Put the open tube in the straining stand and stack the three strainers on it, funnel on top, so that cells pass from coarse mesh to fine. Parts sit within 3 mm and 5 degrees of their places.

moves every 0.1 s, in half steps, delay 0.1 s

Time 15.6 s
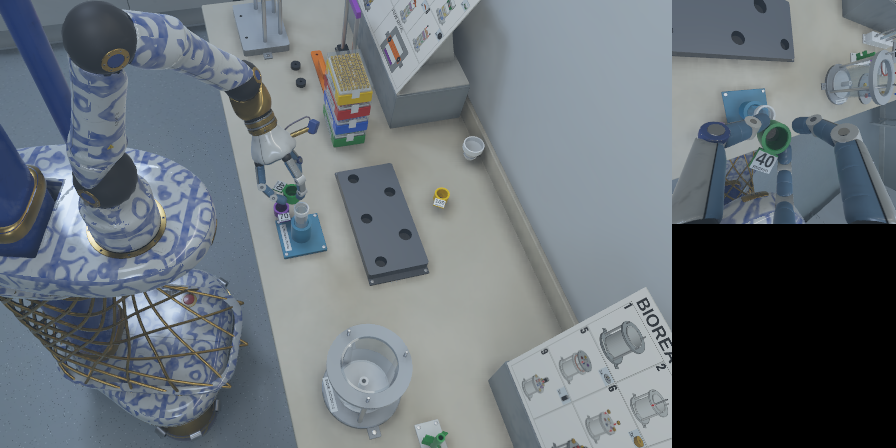C559 R496758424540581456463471412033t500473647i517510644m477514647e429650412

R500500500t500503499i502501501m503495499
Rm502495499
hold
Ri501501500
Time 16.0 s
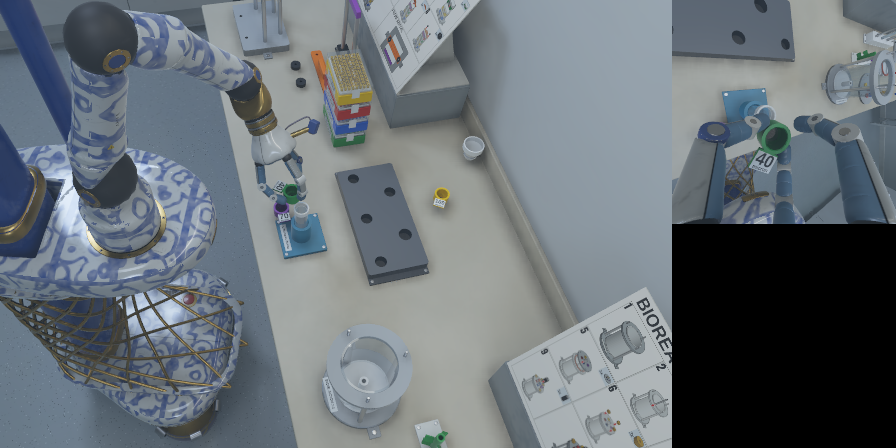C559 R496759424540581456463471412035t500473647i519511645m476513647e429650412

Rm503496498
R500502500
R508506498503500503500m504496498
R517512493506500505500t500505498i498498499m506494497
R522518491508500506500t500506498i496497498m508493497
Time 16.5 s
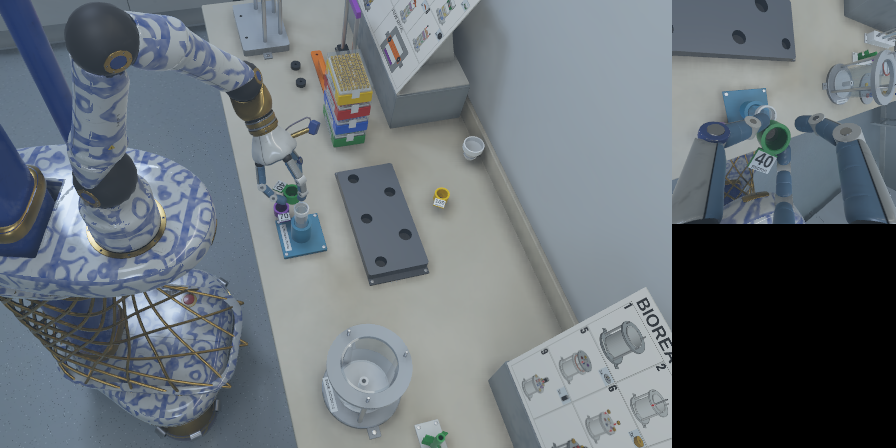C559 R497759424539582458463471411035t500473647i519512645m476514646e431650410

R524522490508500506500t500507498m509493497
R517522495i496498499
R506522498t500505498i499499499m506494497
R500518500t500502499i501500500m501498499
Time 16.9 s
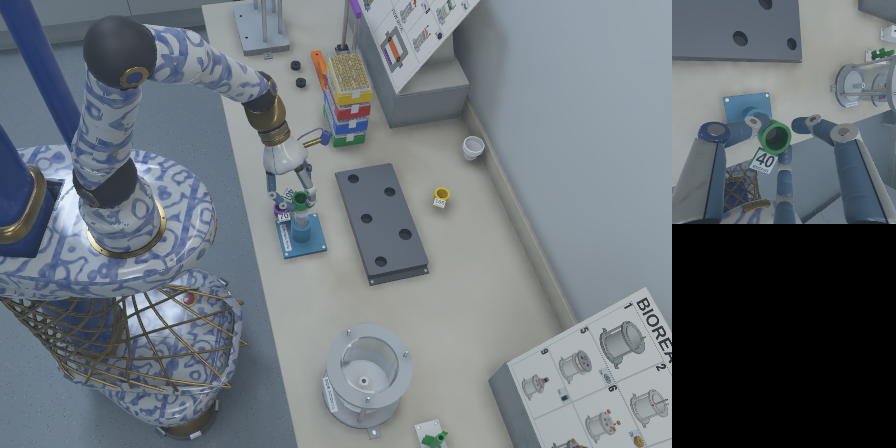C559 R501764423536585461464474410031t500473647i515509643m478514646e438653407

R500516500502500499500t500499500i502501501m498500500
R502512499t500499500i503502501m498500500
Rt500498500i503502501m498500500
Rt500497500i504502500m497500500
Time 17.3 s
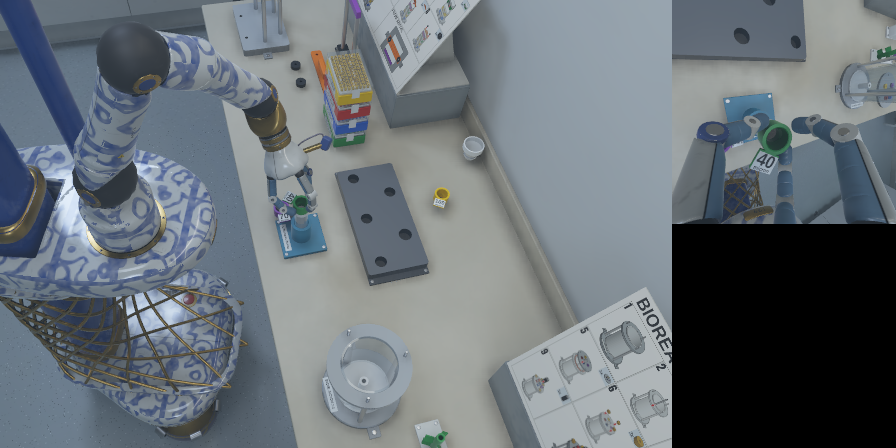C559 R501768423536585462464475410035t500471647i518510644m476515646e441654407

Rt500494500i508505501m494502500
Rt500489500i514508502m490505500
Rt500491500i513508502
Ri510506501
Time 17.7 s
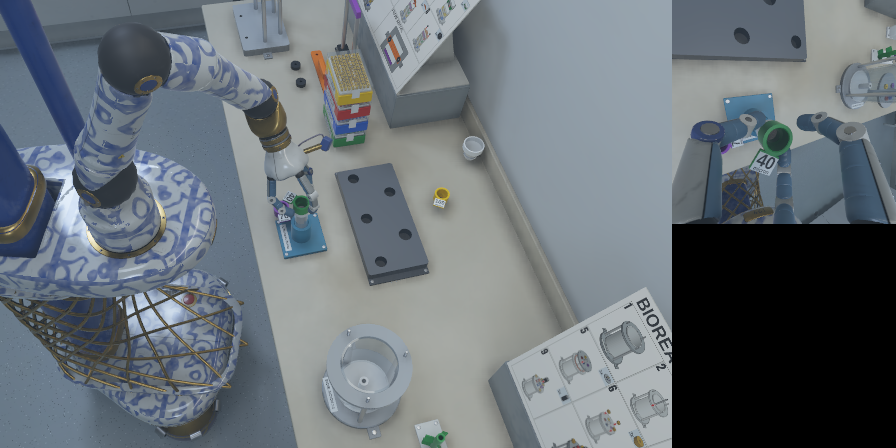C559 R501768423536585462464475410053t500463647i527515645m470518647e440654407

Ri505503501
R498498501
R494490502498502501500
R487480506498506501500t500503500i498499500m502498500
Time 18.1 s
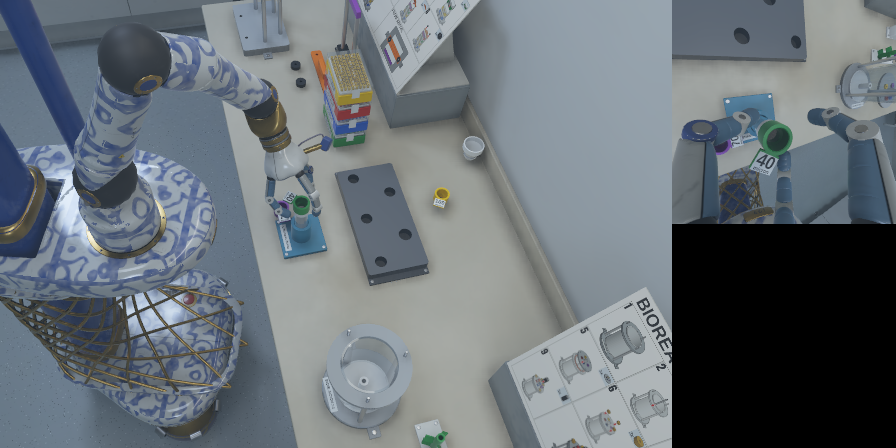C559 R500767423536585461463474411064t500460647i534520647m466520646e440653407

R474472519495518497500i497498499m503498499
R460472534492530496500t500506499i492496498m508496498
R453492549488540495500t500501500i499499500m501500500
R453520557486544494500t500504499i495497499m504497499
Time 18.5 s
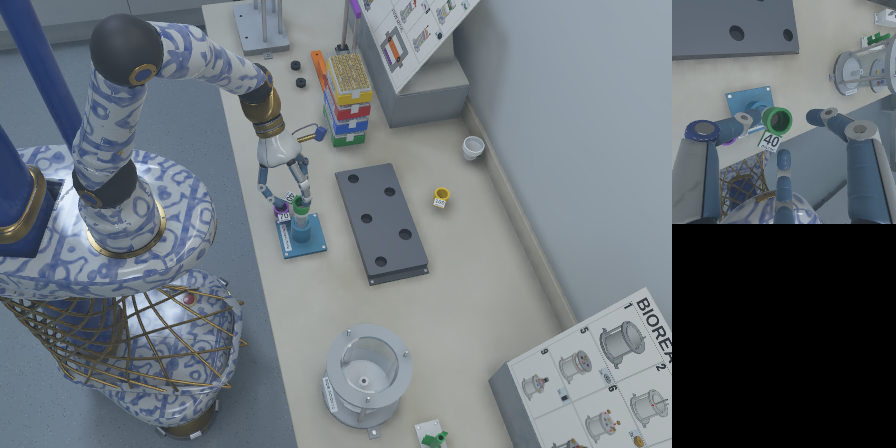C559 R492762429529582450446471421053t500465646i529517646m471517645e442654412

R466554557487536494500t500499500i502501501m498501501
R480576550490524495500
R496584535495512497500t500498501i503502501
R505578522
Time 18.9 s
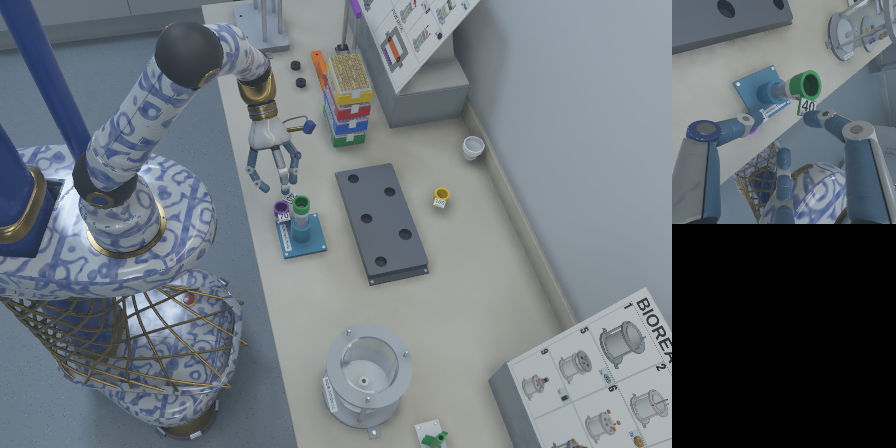C559 R487776439521576439431468435055t500464646i531518646m469518646e463668423

R505558509e543544518
R503536503
R500516500
hold
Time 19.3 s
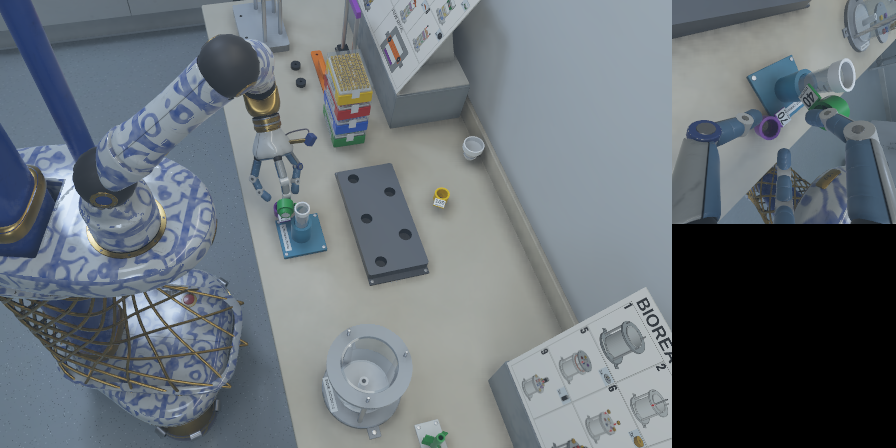C559 R488785440521576439431468436056t500463647i531518647m469518646e470675426

R500500500
hold
hold
hold
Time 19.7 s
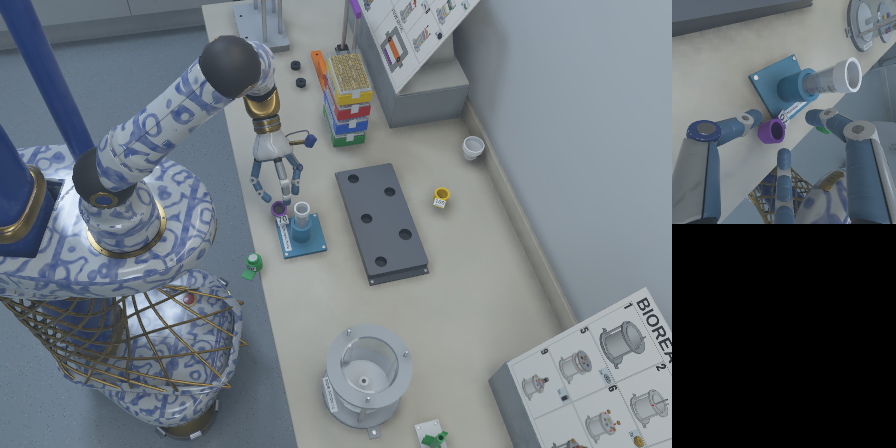C559 R488785440521577439431468435056t500463647i531518647m469518646e470675426

hold
hold
hold
hold
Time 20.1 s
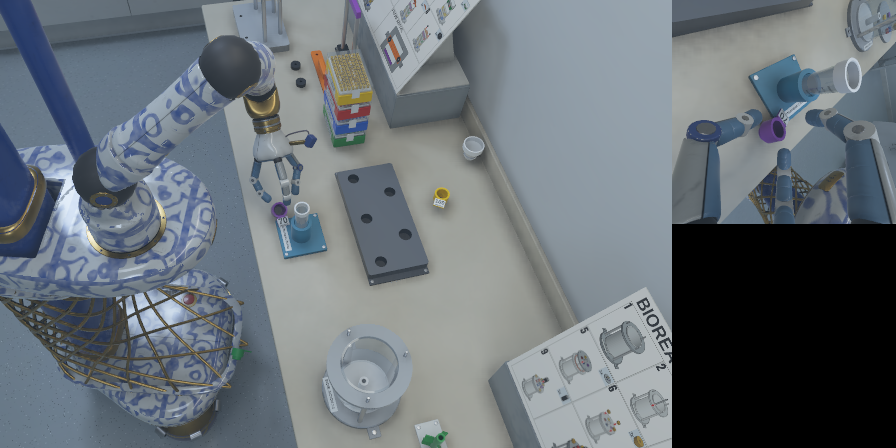C559 R488785440521577439431468435056t500463647i531518647m469518646e470675426

hold
hold
hold
hold
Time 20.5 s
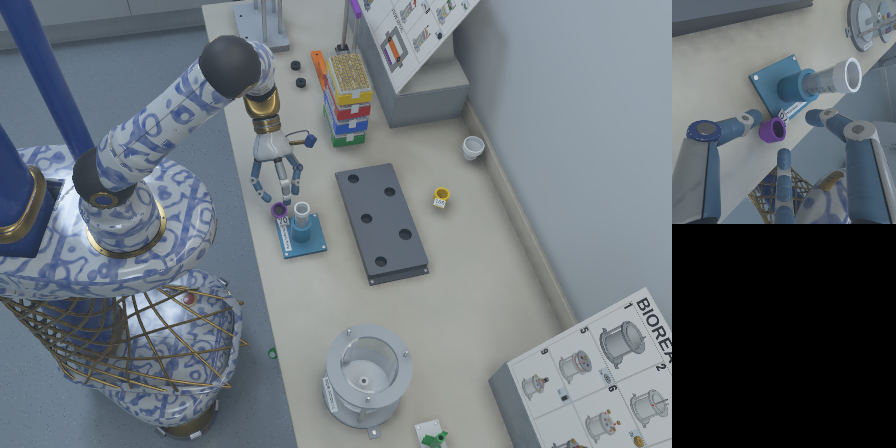C559 R488785440521577439431468435056t500463647i531518647m469518646e470675426

hold
hold
hold
hold
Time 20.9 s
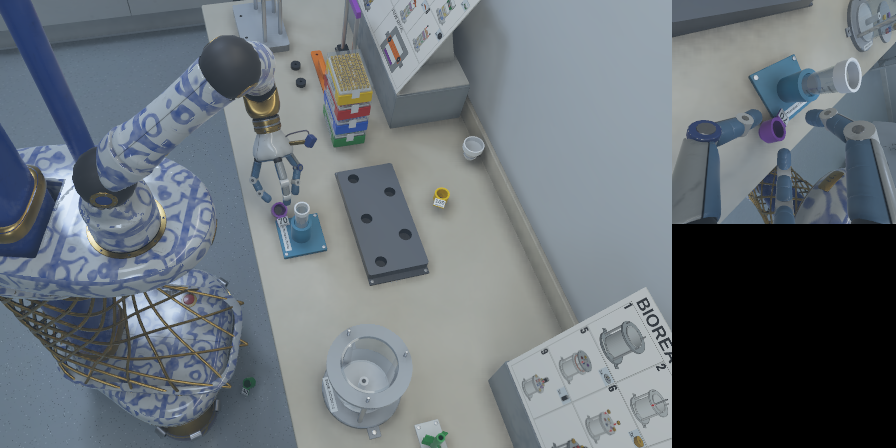C559 R488785440521577439431468435056t500463647i531518647m469518646e470675426

hold
hold
R490500507
R477502520502500499500
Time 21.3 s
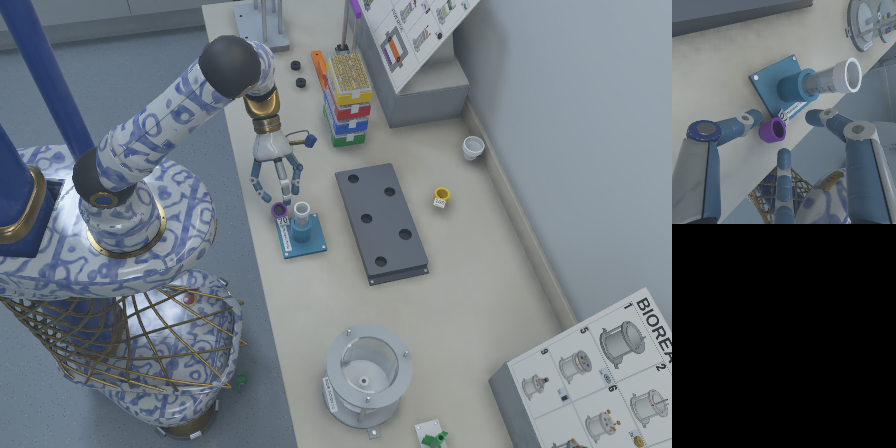C559 R488785441521577439431468435056t500463647i531518647m469518646e470675427

R458506539504500499500
R440510557508498499500t500498500i502501500m497502500
R428516569512496498500t500492500i507504500m492504500
R419518574516494497500t500488500i511506500m489506500
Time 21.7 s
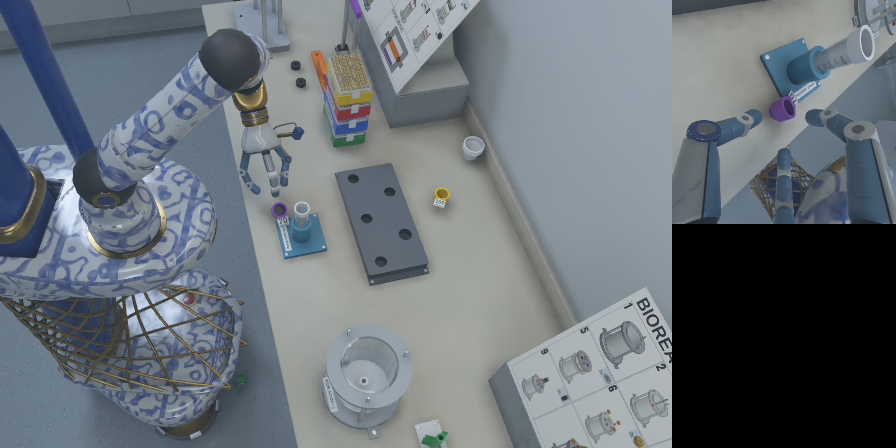C559 R478787450523579443431471433059t500462647i532518647m468519646e468676435

R415520577520492496500i509505500e487510550
R415518577525490494500
R421518575536488493500
R424518572543484490500
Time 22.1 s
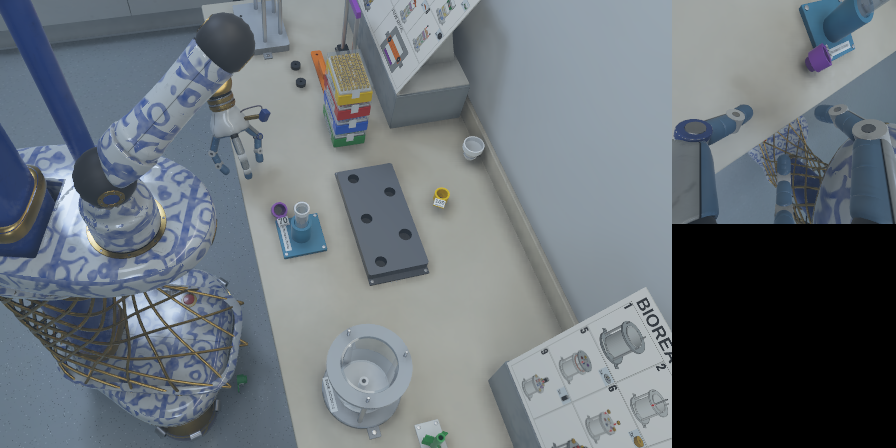C559 R460791467531585458435486425080t500452647i541524647m458524646e463676445

R425518574546480487500
R425520574544482486500e459500555
R424524577538484488500e463520568
R422528579529488493500
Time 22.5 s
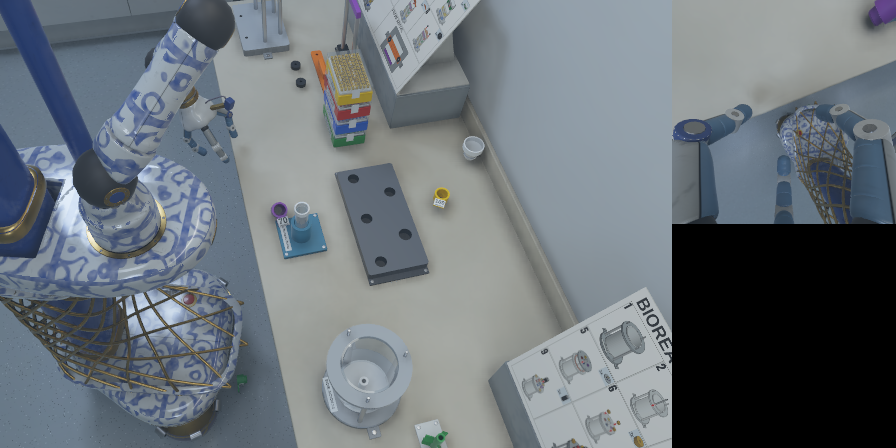C559 R445796484543590490446517418081t500451647i542524647m458524646e455677458

R421528582523490493500
R420528580517492495500
R427528574513494496500
R437526566510496497500
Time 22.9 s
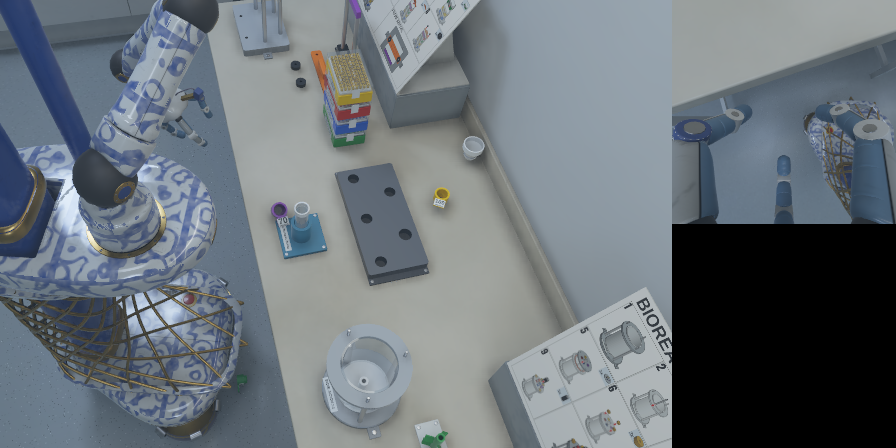C559 R428802502548587506452532418081t500451647i542524647m458524646e444687475

R454520548
R474514529504498501500
R489508512
hold
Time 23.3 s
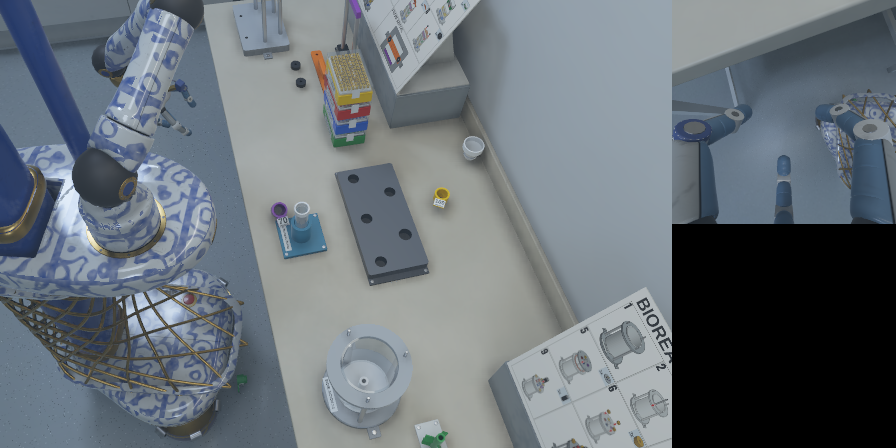C559 R419806511549587510454535419081t500451647i542524647m458524646e439692480

R500500500
hold
hold
R500500500 B498500500
B490500500
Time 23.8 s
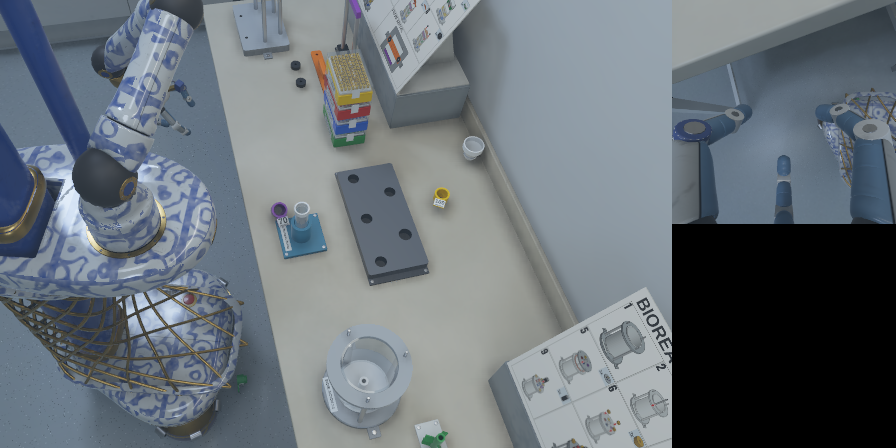C559 R419807511549587510454535419081t500451647i542524647m458524646e439692480

B479500500
B468500500
B459500500
B451500500
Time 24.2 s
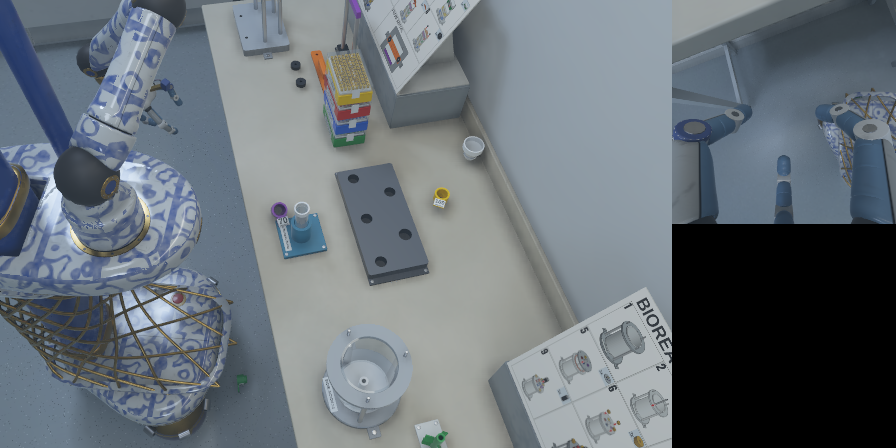C559 R404807512549587510454535419081t500451647i542524647m458524646e426692481

B443500501
B438500501
B434500500
B433500500
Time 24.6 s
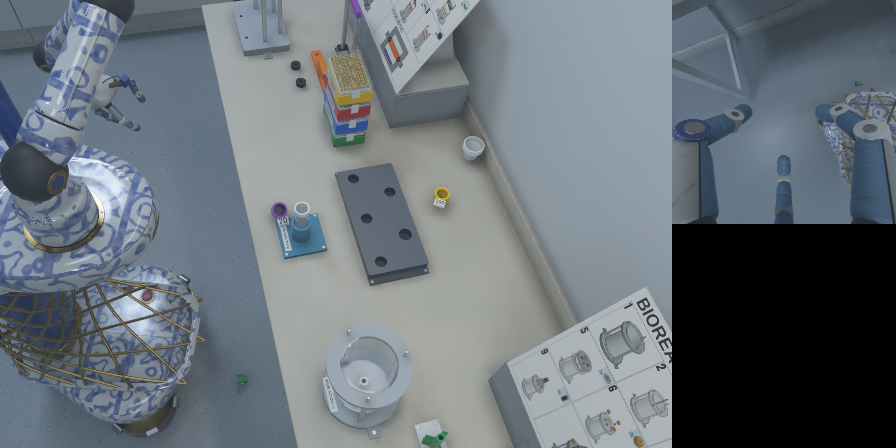C559 R377807514549587510454535419081t500451647i542524647m458524646e400692483

B433500500
B435500501
B439500501
B445500500
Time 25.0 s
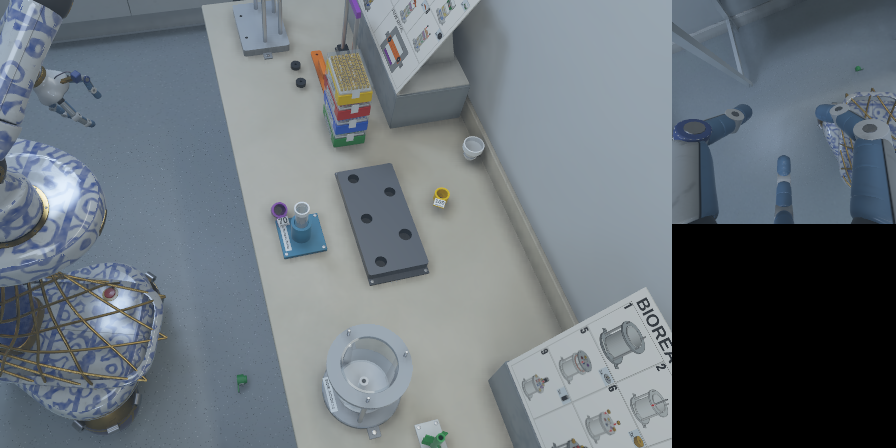C559 R352807515549587510454535418081t500451647i542524647m458524646e372692485

B453500500
R502500499 B462500500
B473500500
B483500500
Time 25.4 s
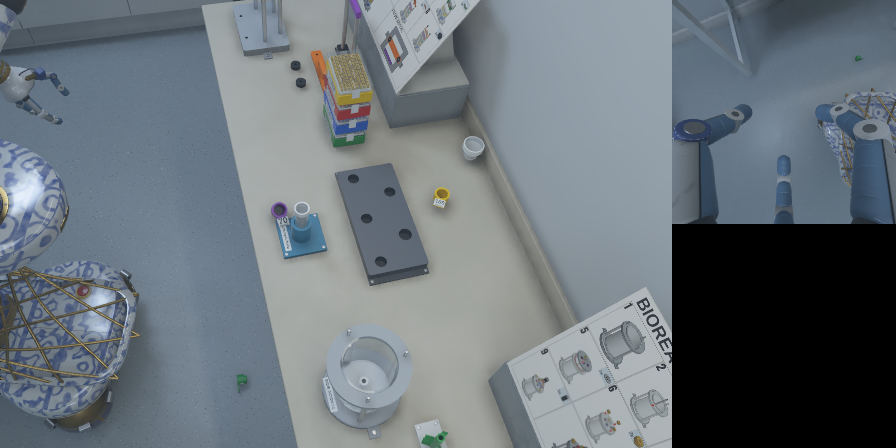C559 R336807516549587510454536418081t500451647i542524647m458524646e355692486

hold
hold
hold
hold
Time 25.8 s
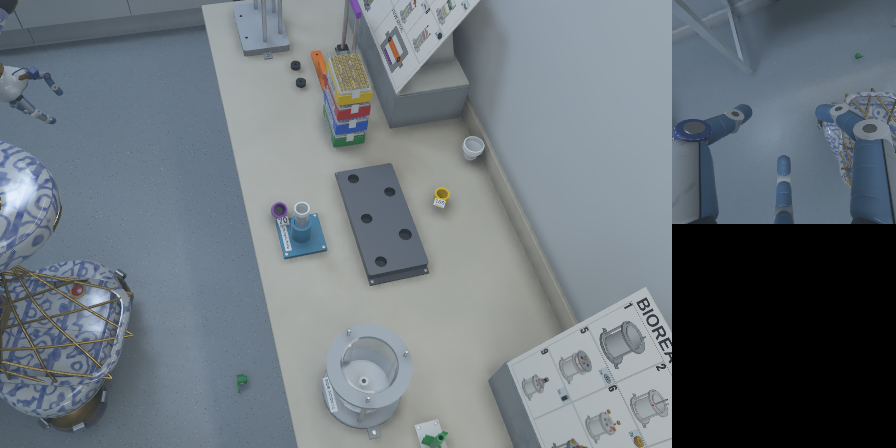C559 R334807516549587510454535419081t500451647i542524647m458524646e354692486

hold
R500502500
R500506500e500508500
R500514500e500514500
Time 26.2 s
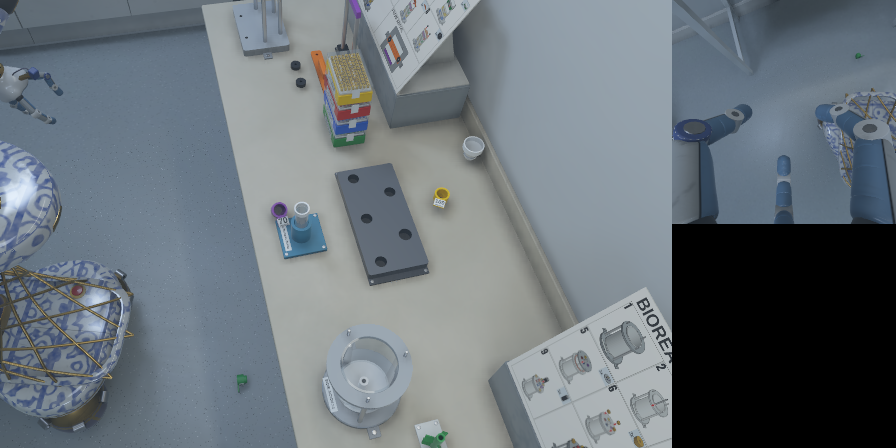C559 R334807516549587510454535418081t500451647i542524647m458524646e354693486

R502520499e500520500
R500526500e500526500
R500532500e499534498
R500538500e499540498
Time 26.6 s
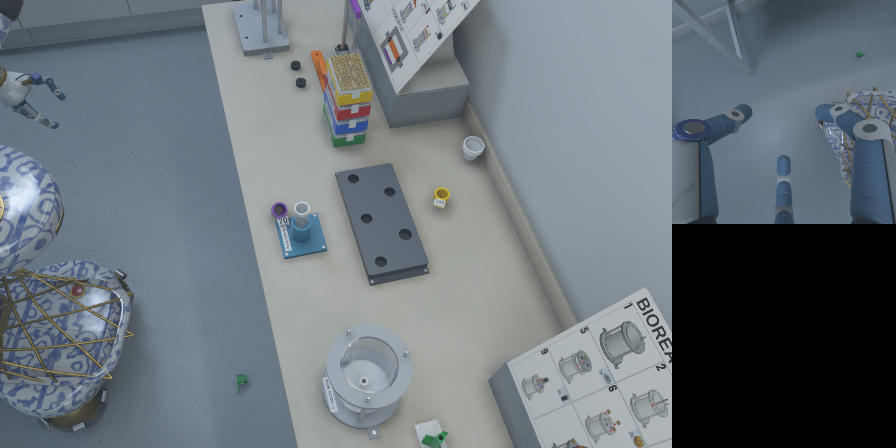C559 R334813516549587510454535418081t500451647i542524647m458524646e354699486

R499544498e500544500
R499550498e499548504
R500552500e500550506
R500546500e501544502
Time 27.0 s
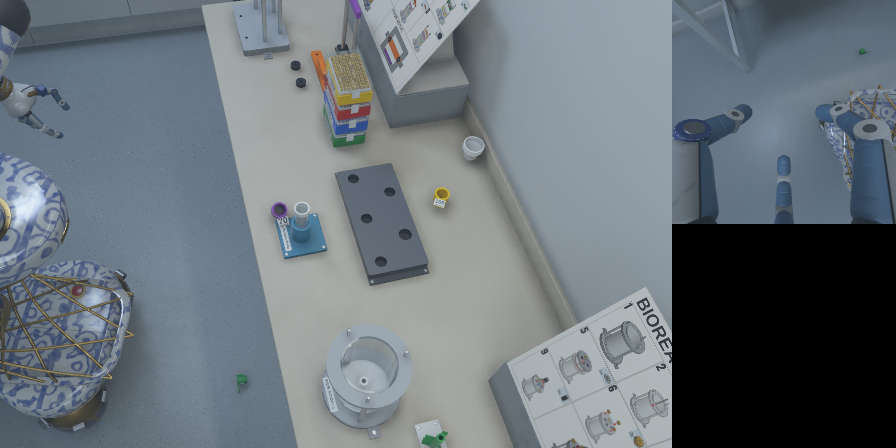C559 R334824516549587510454535418081t500451647i542524647m458524646e354709487

R500542500e500542500
R500540500e500540500
R502538499e500538500
R500534500e501536497
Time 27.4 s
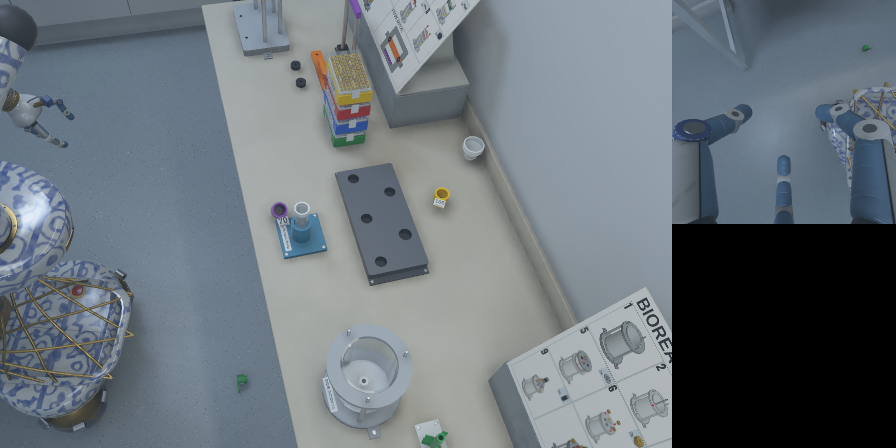C559 R334833516549587510454535418081t500451647i542524647m458524646e354718487

R500538500e501540497
R500542500e500544500
R499544498e501544502
R499542498e498542501
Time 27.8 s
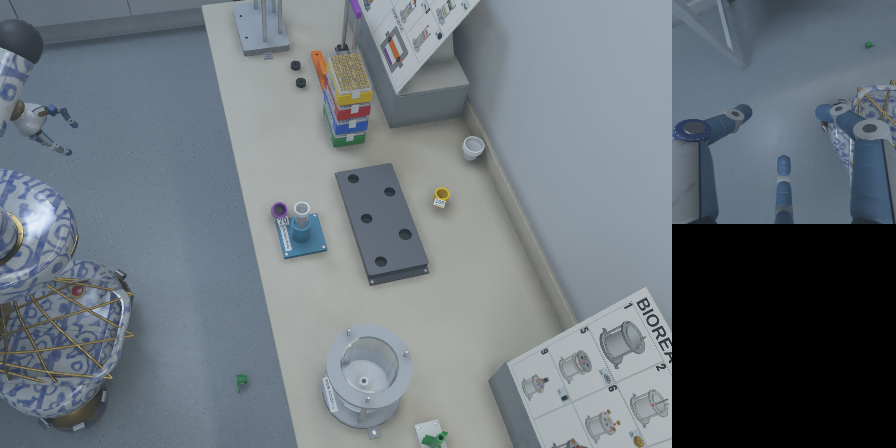C559 R334843516549587510454535418081t500451647i542524647m458524646e354727487

R500542500e500542500
R500542500e500542500
R500540500e500540500
R500538500e500538500
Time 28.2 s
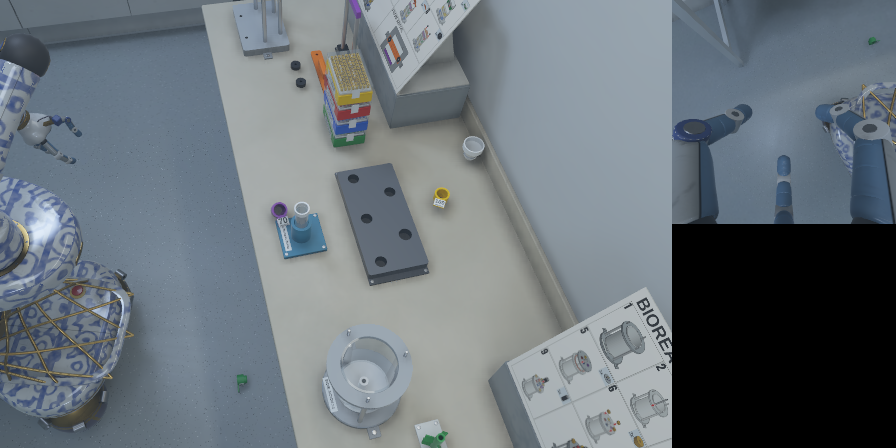C559 R334851516549587510454535418081t500451647i542524647m458524646e354736487

R500536500e499536498
R502540499e500540500
R500538500e502540499
R500540500e500542500
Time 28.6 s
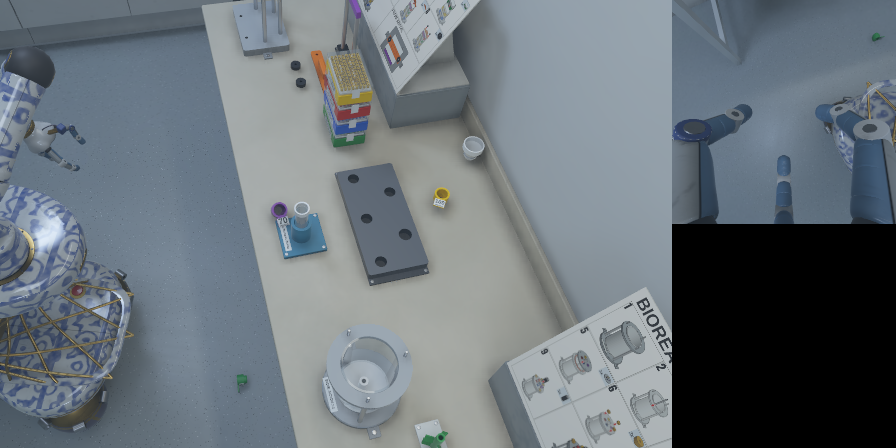C559 R334860516549587510454535418081t500451647i542524647m458524646e354744487

R500540500e500542500
R500540500e500540500
R500538500e500538500
R500538500e500538500
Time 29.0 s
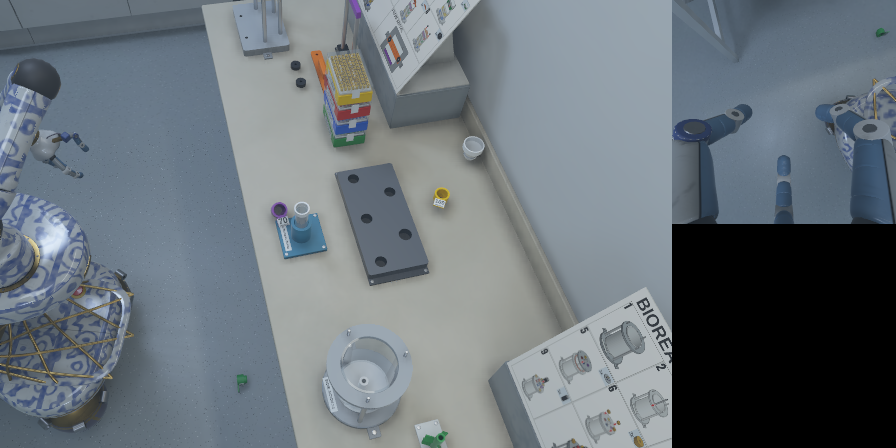C559 R334868516549587510454535418081t500451647i542524647m458524646e354753487

R500538500e500538500
R499538498e500538500
R499536498e500538500
R500536500e500538500
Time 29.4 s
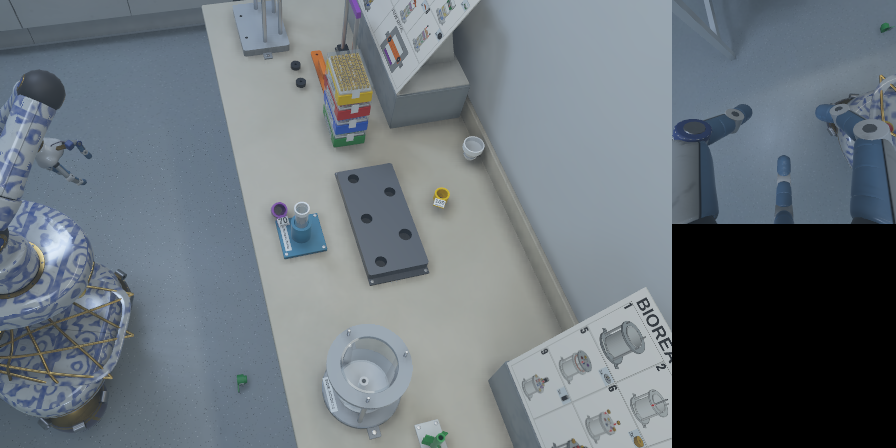C559 R334876516549587510454535418081t500451647i542524647m458524646e354761487

R500540500e500540500
R500540500e500540500
R500540500e500540500
R500538500e500540500
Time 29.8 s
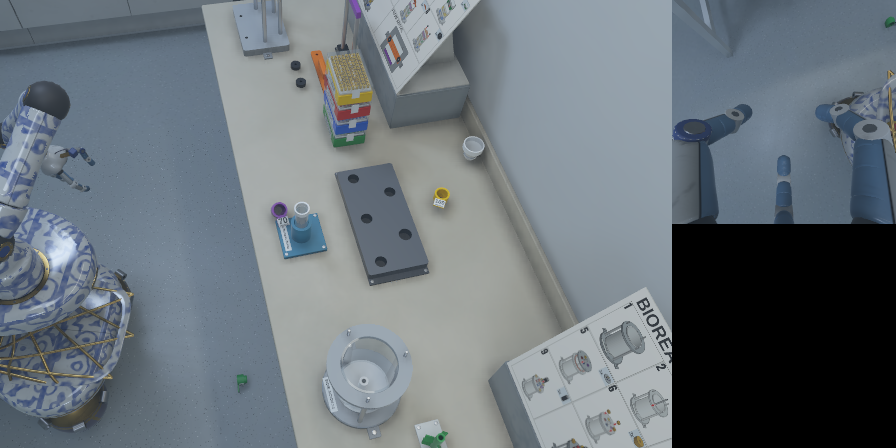C559 R334885516549587510454535418081t500451647i542524647m458524646e354770487

R500538500e499538498
R502540499e500540500
R500540500e500540500
R500538500e500540500
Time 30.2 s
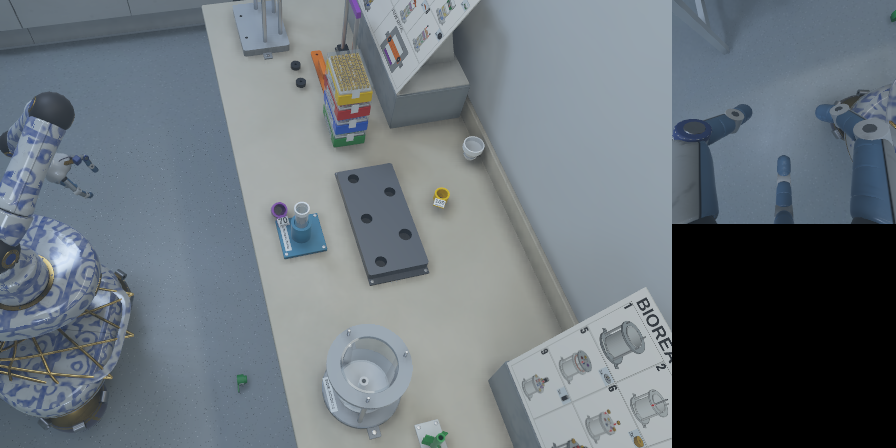C559 R334894516549587510454535418081t500451647i542524647m458524646e354778487

R500540500e500540500
R500540500e500540500
R500538500e499538498
R500532500e501536496
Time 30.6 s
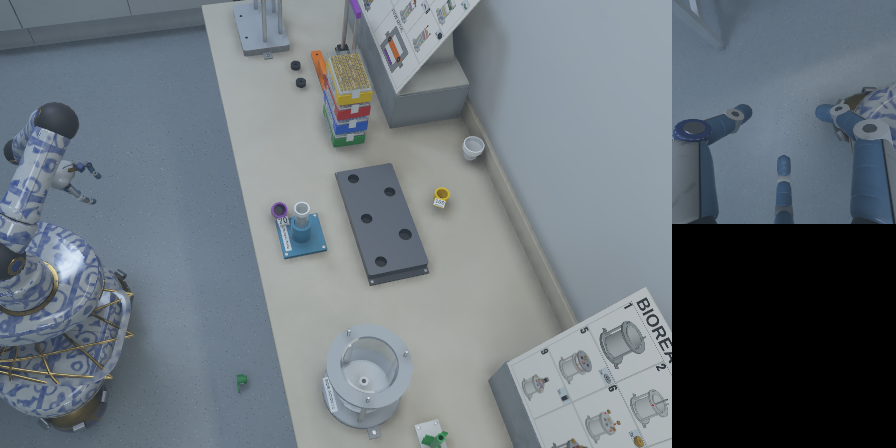C559 R334903516549587510454535418081t500451647i542524647m458524646e353787486

R500526500e503530495
R500520500e501522497
R500514500e500514500
Re500508500
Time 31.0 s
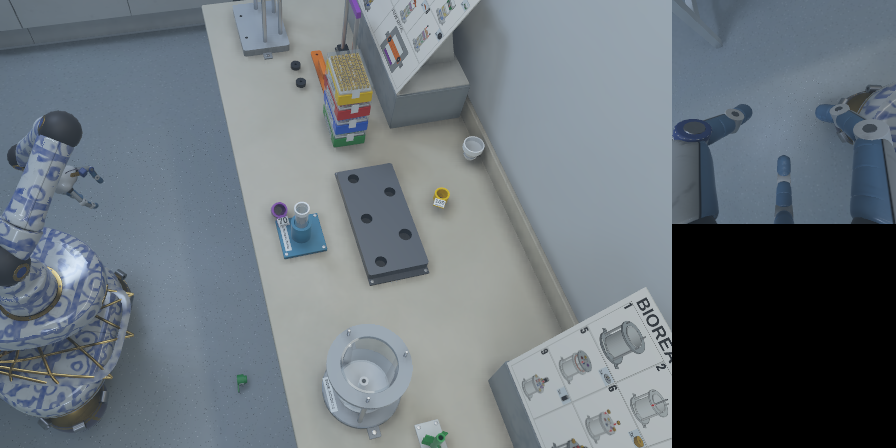C559 R334906516549587510454535418081t500451647i542524647m458524646e354792486

hold
hold
R502500499t500501500i499500500m501500500
R510498497498494501500t500506500i495497500m506497500
R523494495497486499500t500512500i490494500m510494500
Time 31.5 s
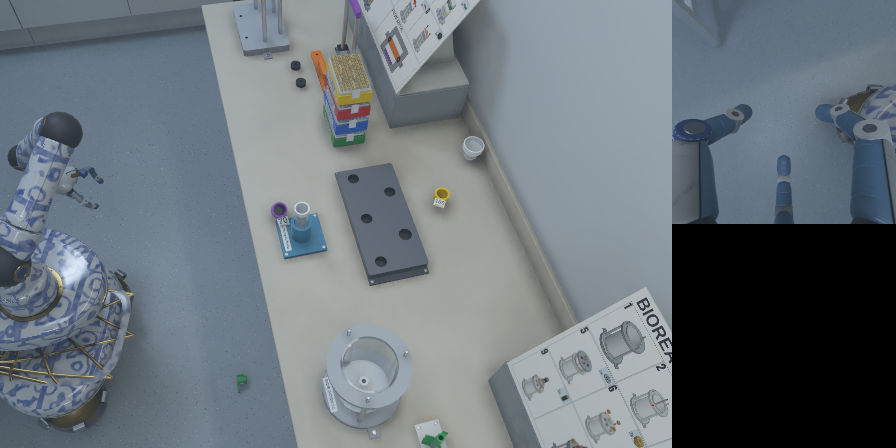C559 R335906516549587510455535418080t500452647i542524647m458524646e355792485

R547490489495472497500t500512500i490494500m510494500
R570488482491462497500t500512500i489494500m510494500
R586486473486454496500t500513500i489494500m510494500
R594488464484450495500t500513500i489494500m510494500
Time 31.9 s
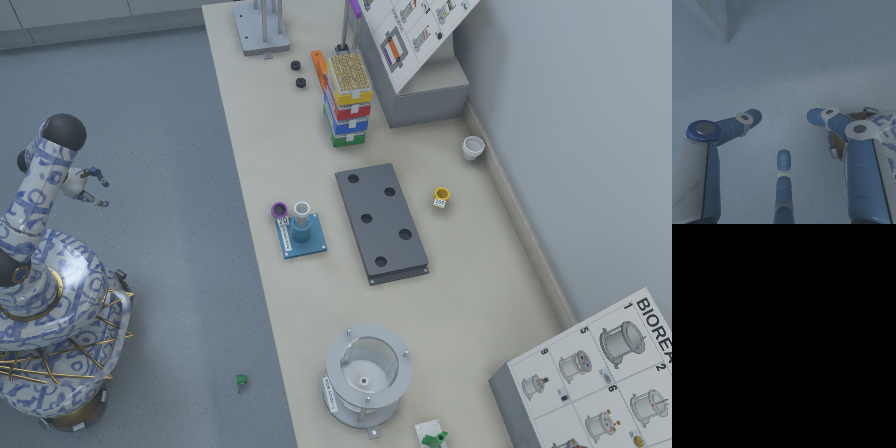C559 R349904513546587518480530407050t500468647i529516647m471517646e362785476

R595494455484452495500t500508500i490494500m510494500
R593502450481454493500t500506500i495497500m504498500
R591506442481456493500i496498500m504498500
R590510438480458496500t500503499i497498499m502499499
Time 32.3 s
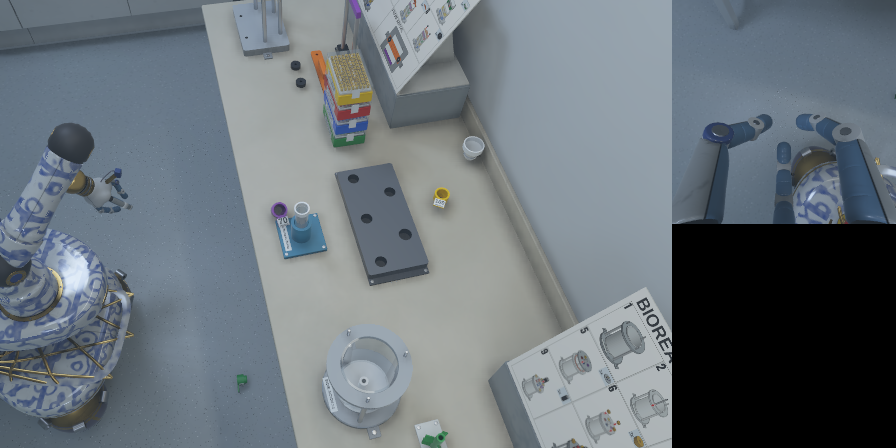C559 R366904504543587521511519402031t500477647i520512647m479512646e371777462

R588516434480460496500t500506498i493496497m507496498
R583522432482462497500t500501500i499500500m499500500
R582526428482464497500m501500501
R580530427482466497500t500497501
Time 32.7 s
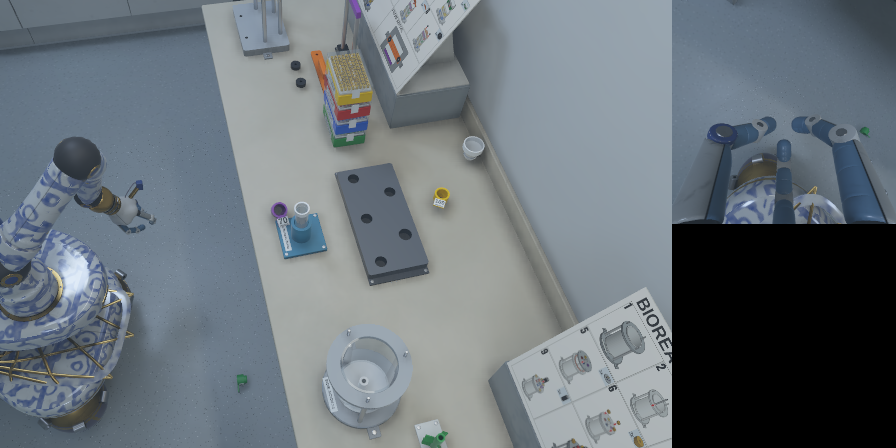C559 R385908490539590521540505408023t500481646i516510646m482510646e378776449

R577534425482470497500i501500501
R575536424484472497500
R570540421486472496500
R567544420486474496500
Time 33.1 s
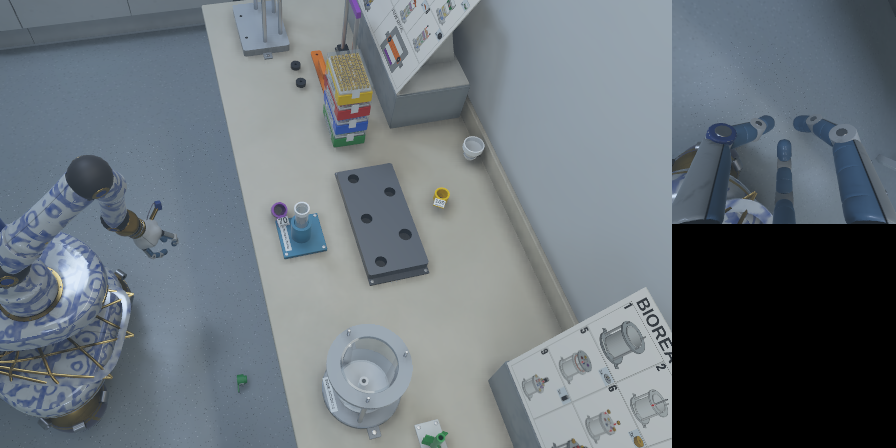C559 R401915473536591519560493420026t500479647i518510647m482511647e387780439

R565548419486476496500
R562550416486476496500
R557550415486478494500
R553552414486478494500
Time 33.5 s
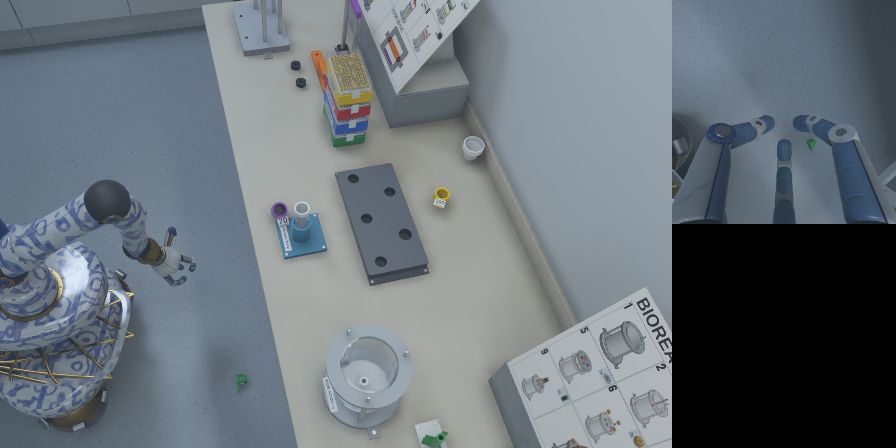C559 R415926455535592516574483434026t500479647i518510647m482511647e396789429

R548556414487478493500
R546560412487478492500
R541562412487478492500
R538564413487478492500
